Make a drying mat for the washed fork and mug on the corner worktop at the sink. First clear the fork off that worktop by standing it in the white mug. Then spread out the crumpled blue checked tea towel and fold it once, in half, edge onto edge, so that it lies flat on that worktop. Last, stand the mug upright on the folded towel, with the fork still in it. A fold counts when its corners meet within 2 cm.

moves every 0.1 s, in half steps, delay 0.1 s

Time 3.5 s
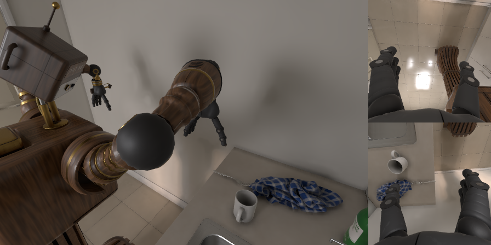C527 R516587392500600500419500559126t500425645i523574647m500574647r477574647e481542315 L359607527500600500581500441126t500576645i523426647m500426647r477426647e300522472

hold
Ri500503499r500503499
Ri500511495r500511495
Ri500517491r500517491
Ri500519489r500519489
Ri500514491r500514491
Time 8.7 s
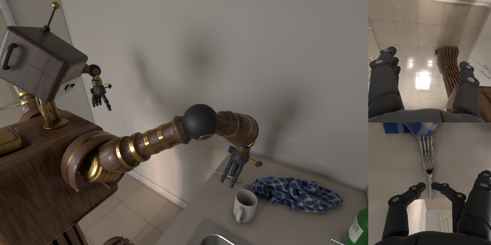C527 R556655414489599509441500419001t500486642i523597634m500506642r477597634e508555358 L359607527500600500581500441126t500576645i523426647m500426647r477426647e300522472

R500530500t500494503m500512505r500504496
R500522500m500510503
R500514500
R500506500i500504497
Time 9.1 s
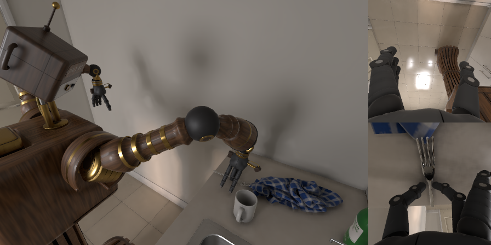C527 R556660414489599508441500419016t500482645i523597634m500516646r477596635e510557359 L359607527500600500581500441126t500576645i523426647m500426647r477426647e300522472

hold
hold
R498500499t500505500i500504496m500496500r500506494
hold
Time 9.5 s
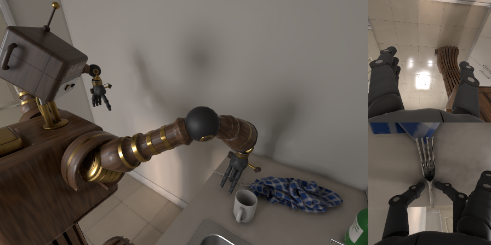C527 R556660414489599509441500419018t500481645i523600631m500517646r477596635e510557359 L359607527500600500581500441126t500576645i523426647m500426647r477426647e300522472

Rt500505500m500496500
Rt500505500m500496500
Rt500505500m500496500
Rt500505500m500496500
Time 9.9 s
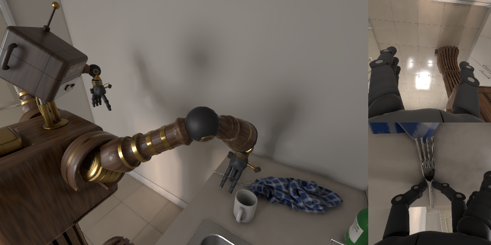C527 R556660414489599509441500419008t500487645i523603629m500512646r477598633e510557359 L359607527500600500581500441126t500576645i523426647m500426647r477426647e300522472

Rt500505500m500495500
Rt500505500m500495500
Rt500505498i500499501m500493497r500504496
Rt500512494i500496504m500482491r500502498
Rt500519489i500494505m500472483r500499501
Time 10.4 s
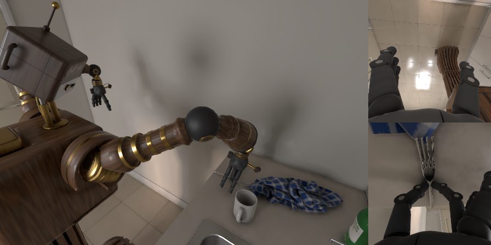C527 R556660414489599509441500419001t500490645i523602630m500509647r477597634e510557359 L359607527500600500581500441126t500576645i523426647m500426647r477426647e300522472

R500500500t500520489i500494505m500471482r500496503
Rt500520489i500494505m500470482r500495504
Ri500494505r500495504
Ri500493505r500495503
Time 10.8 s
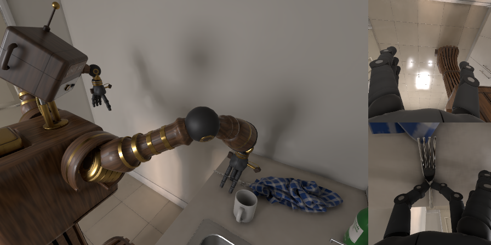C527 R556660414489599509441500419000t500491644i523595635m500509646r477593638e510557359 L359607527500600500581500441126t500576645i523426647m500426647r477426647e300522472

Ri500493505
hold
Ri500495503r500495503
R500498500i500497502r500494504
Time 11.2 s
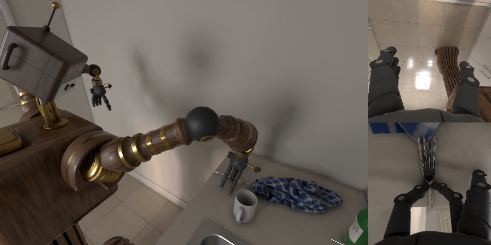C527 R556660414489599509441500419000t500491644i523588640m500509646r477588640e510557359 L359607527500600500581500441126t500576645i523426647m500426647r477426647e300522472

R500490500
R498480499i500498501
R500468497498500499500i500499500r500500499
R499458494497502498500 L498498499
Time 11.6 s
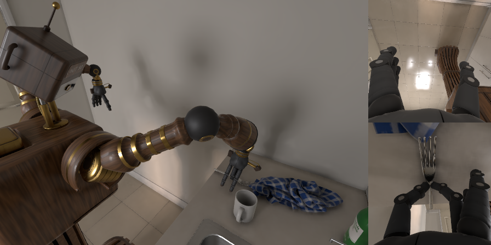C527 R556657414489599508441500420000t500491644i523585642m500509646r477583644e509556358 L359607527500600500581500441126t500576645i523426647m500426647r477426647e300522472

R498444489492504494500t500519490i500498501r500501499
R501434481486506492500i500496502r500496502
R502430474481506489500
R501430468476508485500
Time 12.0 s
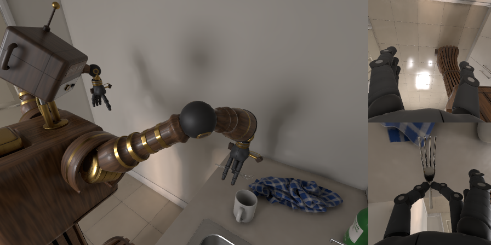C527 R557643410496600499437497422000t500491644i523582643m500509646r477581644e505550354 L359607527500600500581500441126t500576645i523426647m500426647r477426647e300522472

R501428461471510482500i500497501
R501430458470512480500
R503432458470512480500
R503436458469512482500i500498501r500499500
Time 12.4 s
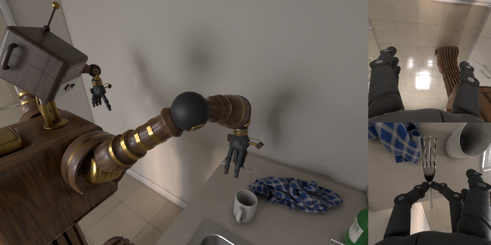C527 R558627400509597477430490429000t500491644i523579644m500509646r477579645e500543352 L359607527500600500581500441126t500576645i523426647m500426647r477426647e300522472

R503444455470512480500
R503452452470512480500
R502464450469510482500
R503472448470510480500
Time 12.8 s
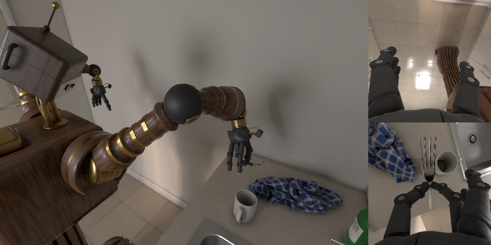C527 R559616389520587455422486439000t500491644i523578645m500509646r477578645e497539351 L359607527500600500581500441126t500576645i523426647m500426647r477426647e300522472

R506480445470512480500
R506486445471512482500
R504490444470512480500
R504488444470512480500
